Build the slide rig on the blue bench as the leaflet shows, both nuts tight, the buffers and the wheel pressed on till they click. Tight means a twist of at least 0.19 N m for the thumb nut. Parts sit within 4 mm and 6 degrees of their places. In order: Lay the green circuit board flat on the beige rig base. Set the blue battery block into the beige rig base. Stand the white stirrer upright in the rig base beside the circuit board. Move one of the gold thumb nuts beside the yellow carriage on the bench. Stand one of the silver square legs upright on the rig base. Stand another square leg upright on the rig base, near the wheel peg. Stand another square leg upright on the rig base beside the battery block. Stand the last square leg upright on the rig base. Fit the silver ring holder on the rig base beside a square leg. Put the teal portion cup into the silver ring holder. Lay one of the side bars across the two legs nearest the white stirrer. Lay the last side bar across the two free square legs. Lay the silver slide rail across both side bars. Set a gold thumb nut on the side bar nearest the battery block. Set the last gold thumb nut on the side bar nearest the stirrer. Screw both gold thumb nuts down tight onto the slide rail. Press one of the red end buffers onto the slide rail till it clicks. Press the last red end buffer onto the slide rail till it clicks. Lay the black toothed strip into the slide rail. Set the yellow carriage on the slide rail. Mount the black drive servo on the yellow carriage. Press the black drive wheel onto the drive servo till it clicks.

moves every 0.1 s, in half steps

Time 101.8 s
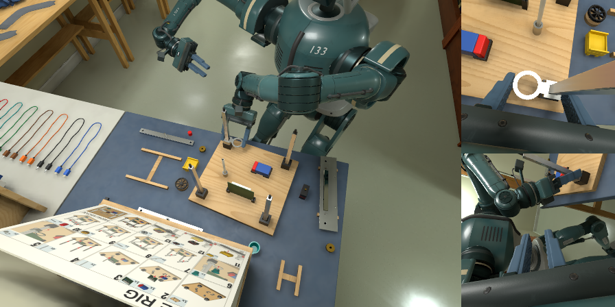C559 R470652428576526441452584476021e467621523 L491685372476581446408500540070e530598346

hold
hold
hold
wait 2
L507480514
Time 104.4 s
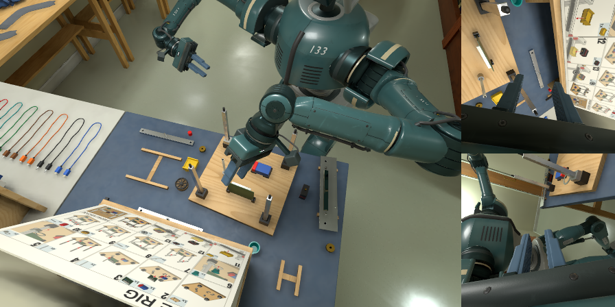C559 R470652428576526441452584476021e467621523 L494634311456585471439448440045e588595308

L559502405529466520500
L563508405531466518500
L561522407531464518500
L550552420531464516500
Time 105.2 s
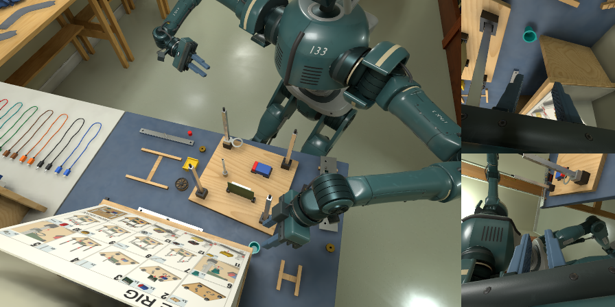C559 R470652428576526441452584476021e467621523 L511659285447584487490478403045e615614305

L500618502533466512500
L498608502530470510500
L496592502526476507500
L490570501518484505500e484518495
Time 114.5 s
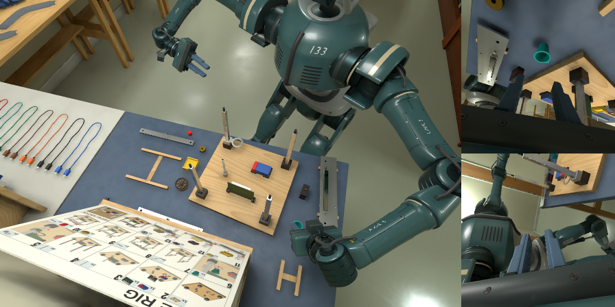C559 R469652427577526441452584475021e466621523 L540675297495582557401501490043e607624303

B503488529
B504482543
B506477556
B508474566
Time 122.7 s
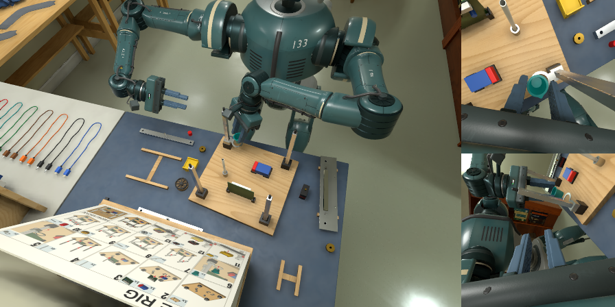C559 R455652392595526485470584455021e406621473 L495672371474596486453500588033e571608337

L493516510
hold
L500500502500500502500
hold
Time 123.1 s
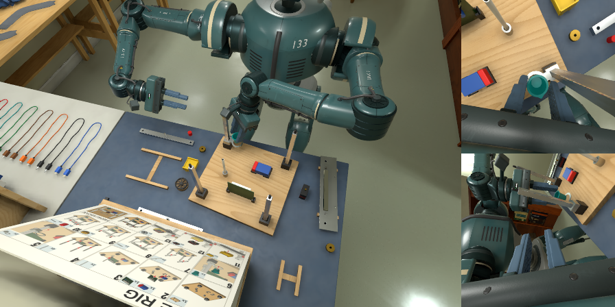C559 R455652392595526485470584455021e406621473 L494674372473595487455500589033e570610337

hold
hold
L500502498
L502506500
L502506500
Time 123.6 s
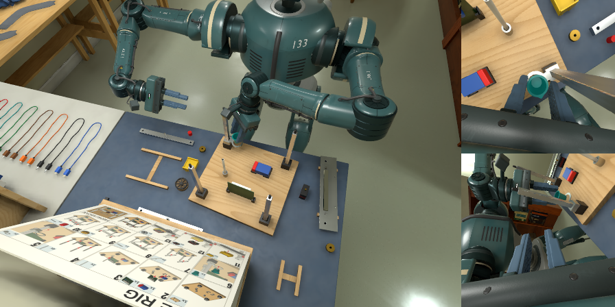C559 R455652392595526485470584455021e406621473 L494675372473595487455500589033e570610337

L502506500
L500508500
L500512500
L500512500
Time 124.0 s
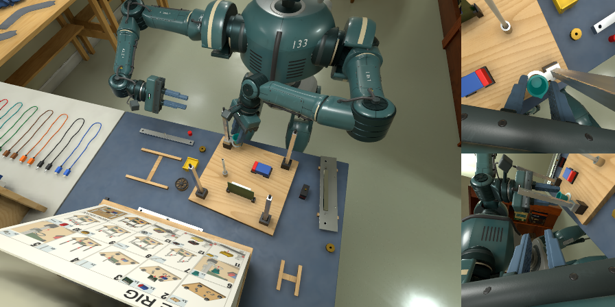C559 R455652392595526485470584455021e406621473 L494676372473595487455500589033e570611337

L500510500
L500510500
L500512500
L500512500
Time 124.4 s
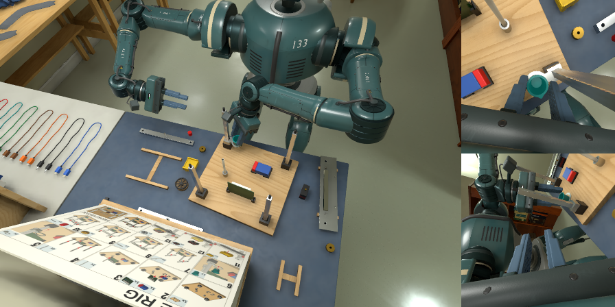C559 R455652392595526485470584455021e406621473 L494679372473595487455500589033e570612337

L500512500
L500512500
L500510500
L500510500
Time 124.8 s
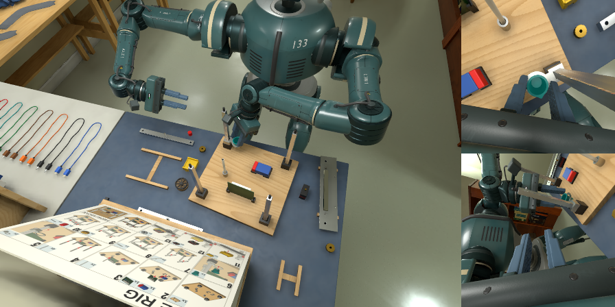C559 R455652392595526485470584455021e406621473 L494681372473595487455500589033e569614336

L500510500
hold
hold
hold
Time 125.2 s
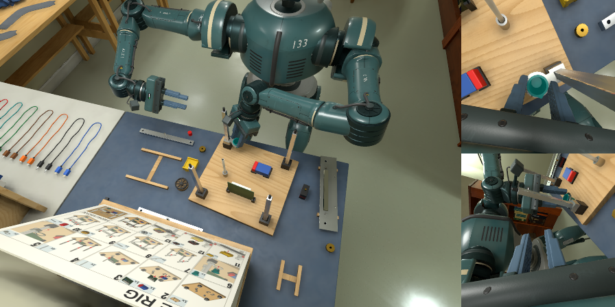C559 R455652392595526485470584455021e406621473 L494682372473595487455500589033e569614336

L500500500500500500511
hold
hold
hold
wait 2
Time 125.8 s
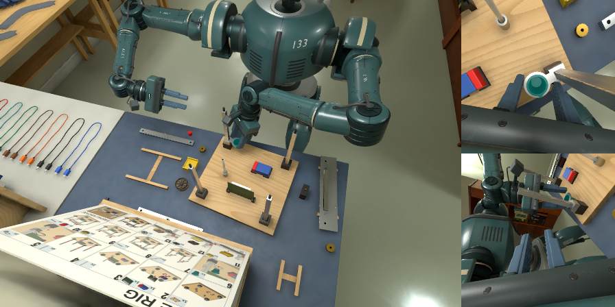C559 R455652392595526485470584455021e406621473 L494682372473595487455500589044e569614336

R497510478502506508503 L508480500
R492522452503514518500 L514462499502496500500
R490532425505522528500 L525456471504484502500
R487538409506528536500 L535462442508472502500
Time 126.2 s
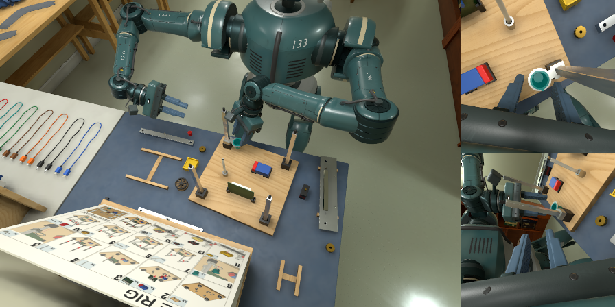C559 R454657383590537478457581460024e405624470 L497676371473595487451498587044e574611336

R485544401506530540500 L542466418512464505500
R481546397506534542500 L545472408514458505500
R479544395506536542500 L547474406512456507500
R479544395506536542500 L551474412512458507500e588498504
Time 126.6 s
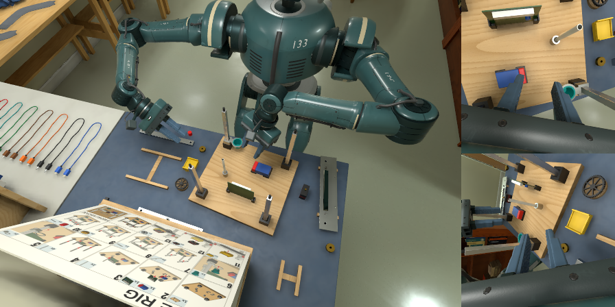C559 R451666362568562462428565476024e403631458 L507670353473595487429489569044e593611335

R479544395504536542500 L562474419512458505500e590494511
R477542397502536542500 L574474430512458505500
R475542397502538544500e507516402 L587474448512456505500
R475540397504538544500e513510395 L596474467514456507500
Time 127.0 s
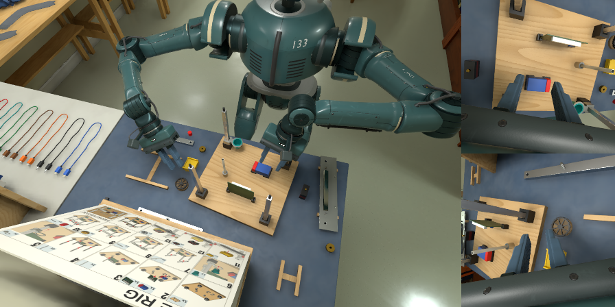C559 R447675340535579450408540498024e403636439 L522664338473595487412480543044e612611339

R477538399502538544500 L601474481514456507500
R475538403500536542500 L599476489512458505500
R477536409500534540500 L590478493510462503500
R478534419500532536500 L580482494510468503500
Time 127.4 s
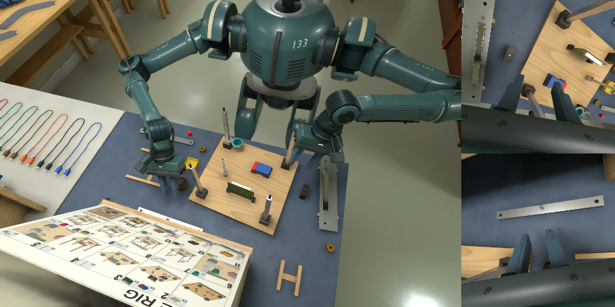C559 R443683319498584445403512521024e410639416 L542659336472595487404474512044e633612349

R483532441499522524500 L562486495508476502500
R486530461499512514500 L544490496506484502500
R491518484 L520494499
R496508496 L506498500500498500500
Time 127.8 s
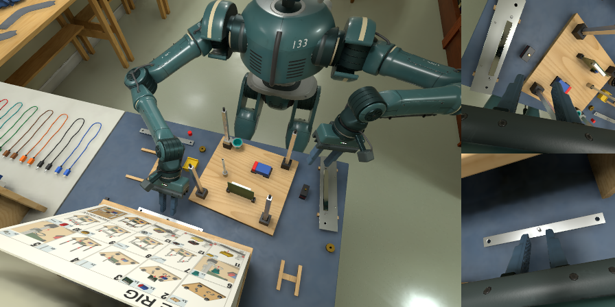C559 R440688310483582446405500531024e416642407 L552657335472595487404472499044e641614356

hold
hold
R496510494
R495520486
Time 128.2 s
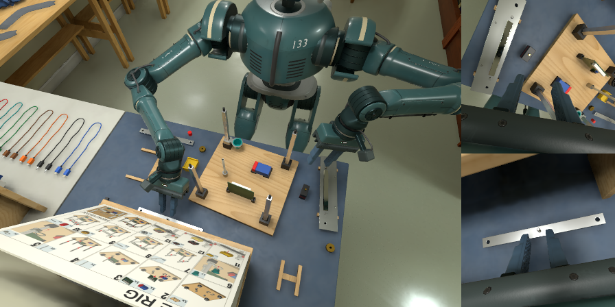C559 R440689309482582446405500532024e416642407 L552657335472595487404472499044e641614356

R493528482
R493530482
R495524486
R495518488
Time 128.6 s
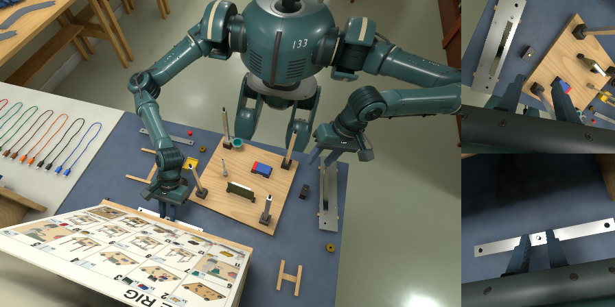C559 R439695306482582446405500531024e418644404 L552657335472595487404472499044e641614356

R498508494500502502500
R500504498
R500500500500500500500
R498500500500500500476
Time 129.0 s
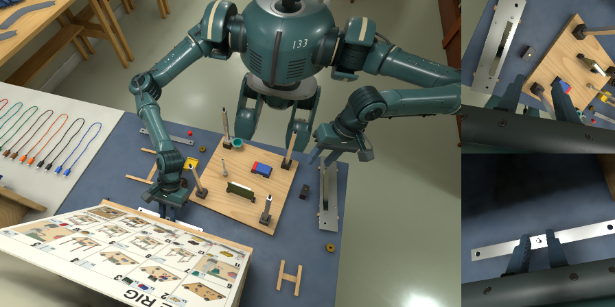C559 R438696305481582446405500532024e419645404 L552657335472595487404472499044e641614356

hold
hold
hold
hold
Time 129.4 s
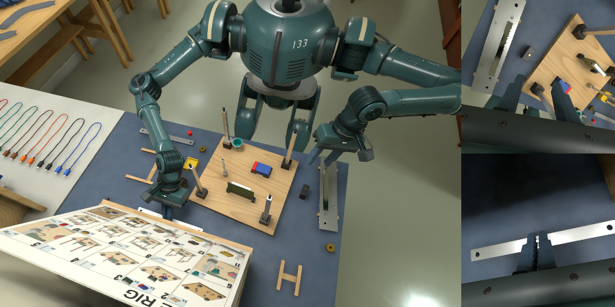C559 R438696305481582446405500532005e419645404 L552657335472595487404472499044e641614356

hold
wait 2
R500476502
R497450510
R488432539
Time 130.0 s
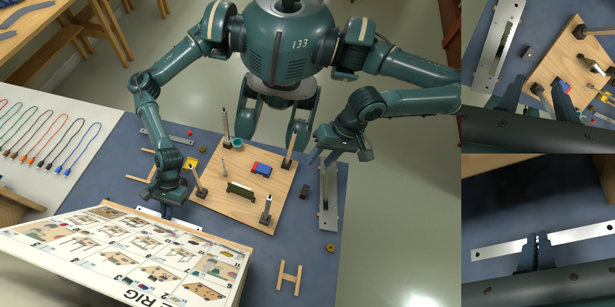C559 R438691306481582446405499532004e418643404 L552657335472595487404472499044e641614356

R480432571
R471432595
R469432605e451458594
R468434609e459460598
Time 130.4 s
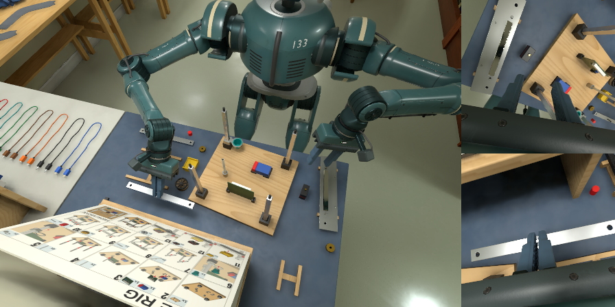C559 R432677323481582446405499532004e408636420 L552657335472595487404472499044e641614356

R473434607502496498500e469464599
R485432599506484498500e477468595
R504434586510468501500e486466579
R527438567514454501500
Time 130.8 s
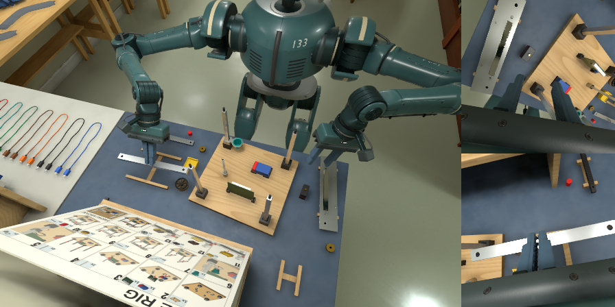C559 R429663343487584447402498521004e402629439 L552657335472595487404472499044e641614356

R546442546516444501500
R563446527514440499500
R573450514510440499500
R578454504506438496500
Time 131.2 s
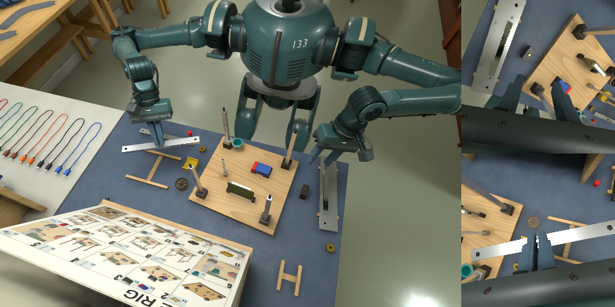C559 R440651351507588454402498480004e402625439 L552657335472595487404472499044e641614356

R580456498504438496500
R580458498500438494500
R582456498498438494500
R580456498496440492500
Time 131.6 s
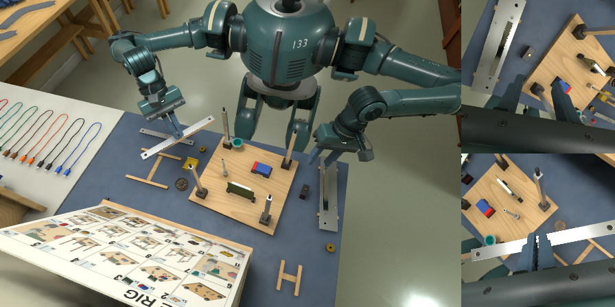C559 R457642351530588464420502440004e404624429 L552657335472595487404472499044e641614356

R580456498492440492500
R578458498490444492500e514490455
R570466500488452491500e514496459
R550486501492466492500e512502471
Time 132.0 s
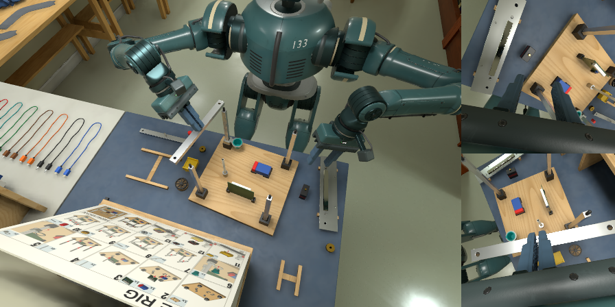C559 R473633351548584474451501413004e407622419 L552657335472595487404472499044e641614356

R530506500496480494500
hold
R504504500498498500500
L502500500
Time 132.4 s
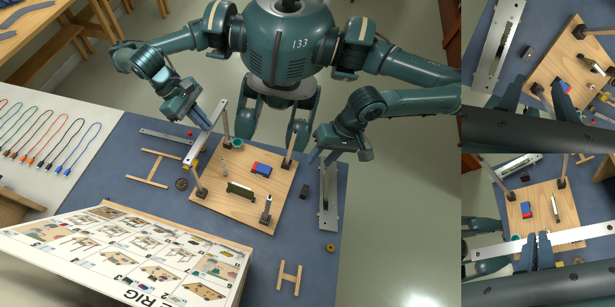C559 R477634351552582477459500409004e408624417 L552657335472595487404472499044e641614356

hold
hold
R500502500
R500506500
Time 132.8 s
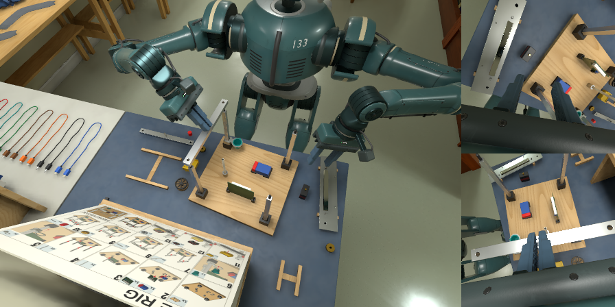C559 R477635351552582477459500409004e408624417 L552657335472595487404472499044e641614356

R498508500
R498506498500500498500
R500506498
R500508500
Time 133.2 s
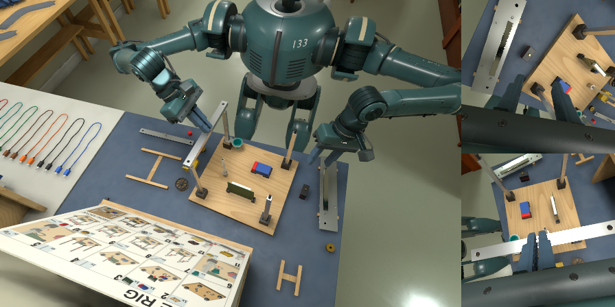C559 R477636351553582477459500409004e408625417 L552657335472595487404472499044e641614356

R500510502
R500510500
R500510500
R500510500
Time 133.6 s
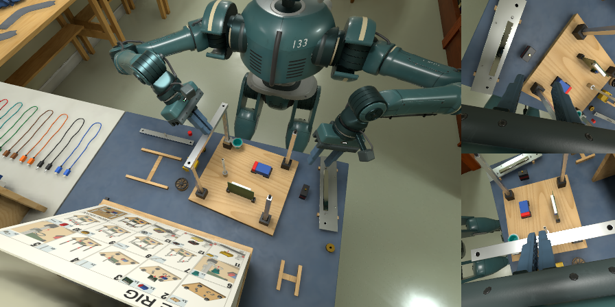C559 R477638351553582477459500409004e408626418 L552657335472595487404472499044e641614356

R500510500
R500510500
R500510500
R500508500
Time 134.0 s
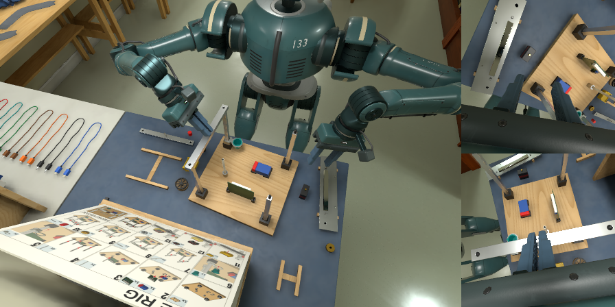C559 R477640351553582477459500409004e407627419 L552657335472595487404472499044e641614356

hold
R500502500
hold
hold
R500502500500500500511
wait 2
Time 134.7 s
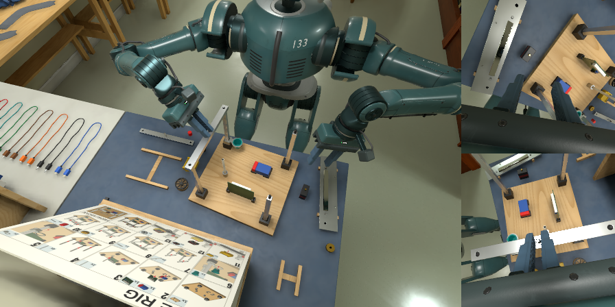C559 R477641351553582477459501409015e407627419 L552657335472595487404472499044e641614356

hold
R500500500
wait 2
R486484507500500502500 L518500493504488502500
R469476516502500504516 L537500486508474504500
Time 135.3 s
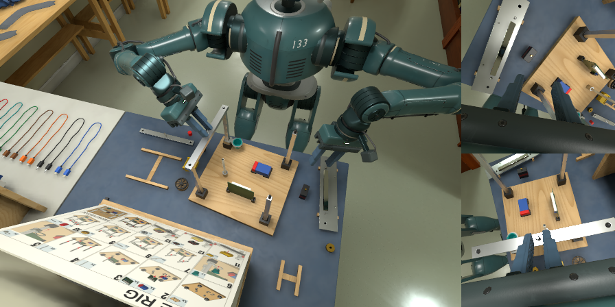C559 R475639352552582477459500409015e407626419 L555657334472595487405471493044e642614357

R450502534505498514500 L555500481512460505500
R437546549509496526500 L563500477514454505500
R429574558512496535500 L567500475516450507500
R427584562514496539500 L569500476516450507500
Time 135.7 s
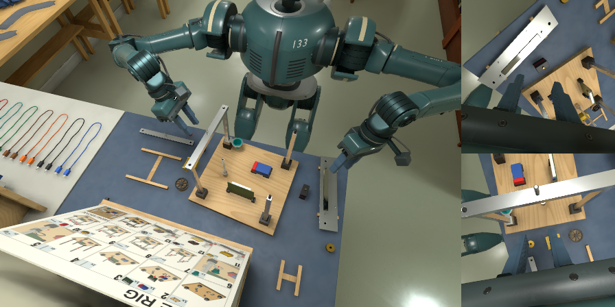C559 R462649362535592483461498408031e404626428 L568657330472595487414469459044e650618365

R425586562516496539500 L571500474516448507500
R423588562518496539500 L571500474516448507500
R425586562518496539500 L569500476514450507500
R427584560516494539500 L563500477514454507500
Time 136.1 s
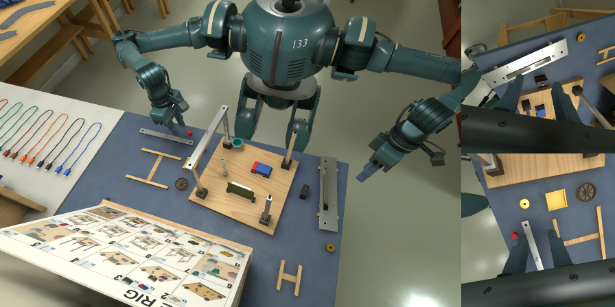C559 R445667375508600495465498406031e402628439 L582656325471595487437471428044e656621375

R425586562516494539500 L553500479512462505500
R427584560516496539500 L541500484508472502500
R433574555516496535500 L520500491504484500500
R444564545515496529500
